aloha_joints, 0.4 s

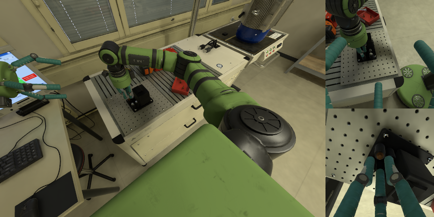R joints 78 28 -74 86 -101 99 -5, 524 -122 79, 0 0 -100, 87 -50 0, 19. L joints 63 31 -30 93 -65 90 -15, 465 43 305, -17 -89 -43, -92 -2 39, 102. Torso joints 753. Camera 107 -43 519, 45 -34 -83, -60 -80 0
[1.108, 0.540, -0.517, 1.616, -1.137, 1.564, -0.260, 1.00, 1.362, 0.495, -1.297, 1.501, -1.768, 1.731, -0.087, 0.18, 0.753]

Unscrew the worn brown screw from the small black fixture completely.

[1.108, 0.541, -0.517, 1.617, -1.137, 1.564, -0.260, 1.00, 1.329, 0.495, -1.314, 1.495, -1.794, 1.693, -0.091, 0.18, 0.753]
